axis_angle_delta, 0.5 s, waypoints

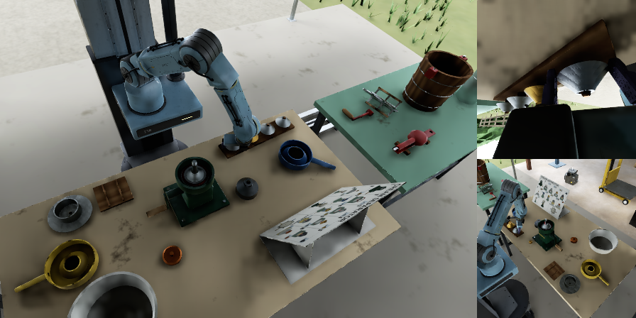R 420 278 35, -28 14 -95, -46 -89 0, 70. Base. Camera 1032 -191 973, -48 36 -80, 50 86 9

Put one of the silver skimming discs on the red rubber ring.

position: 0.2 -0.7 6.4; rotation: 0.00 -0.02 1.00 3.3; gripper: 5.8
